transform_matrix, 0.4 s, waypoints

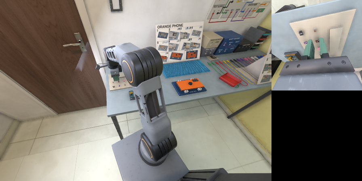R 534 15 54, 0 0 -100, 97 -25 0, 19. Base. Head -27 51. Camera 8 131 545, 56 -29 -77, -46 -89 0
matrix: 0.246 0.969 0.001 0.534 0.969 -0.246 -0.004 0.015 -0.004 0.002 -1.000 0.054; gripper: 0.019
base: 0.000 0.000 0.000
head: -0.478 0.882

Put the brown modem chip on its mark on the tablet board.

matrix: 0.246 0.969 0.002 0.534 0.969 -0.246 -0.003 0.014 -0.003 0.003 -1.000 0.027
head: -0.476 0.880
